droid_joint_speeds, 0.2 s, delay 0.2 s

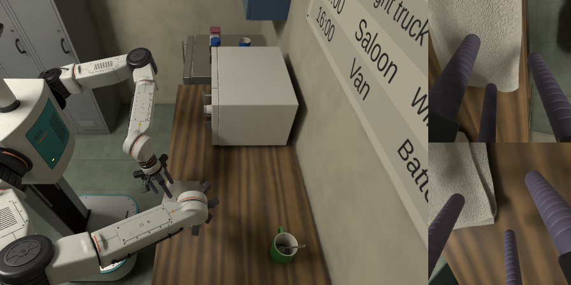R joints 109 48 60 86 104 72 71, 682 -218 925, 5 41 -91, 90 37 22, 83. L joints 100 14 80 105 -74 -85 31, 542 -121 925, 27 -14 -95, -96 -7 -26, 66. Torso joints 705. Camera 725 -676 1842, 1 66 -75, 100 -1 0

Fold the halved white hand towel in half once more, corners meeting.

[0.00, -0.01, 0.00, -0.01, 0.00, 0.01, 0.00, 0.29, 0.07, -0.50, -0.08, -0.27, 0.05, -0.24, 0.22, 0.38, -0.005]
